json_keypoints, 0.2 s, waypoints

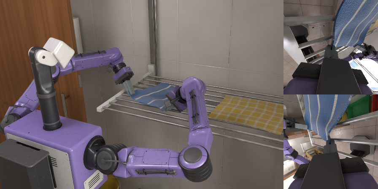R 462 -263 1200, 28 69 -67, 0 -69 -72, 3. L 550 -24 1187, -30 -62 -73, 0 -76 65, 3. Camera -668 -828 1847, 78 47 -42, 50 -86 -5
{"right": {"points": [427.9, -346.1, 1280.2, 461.7, -255.3, 1208.6, 461.7, -271.2, 1192.1]}, "left": {"points": [586.8, 49.9, 1274.6, 550.3, -32.9, 1195.0, 550.2, -15.2, 1180.0]}}

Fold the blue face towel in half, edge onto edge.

{"right": {"points": [427.9, -346.3, 1280.4, 461.8, -256.0, 1208.2, 461.8, -270.9, 1192.8]}, "left": {"points": [587.1, 50.0, 1275.7, 550.8, -32.4, 1195.6, 550.7, -15.7, 1181.5]}}
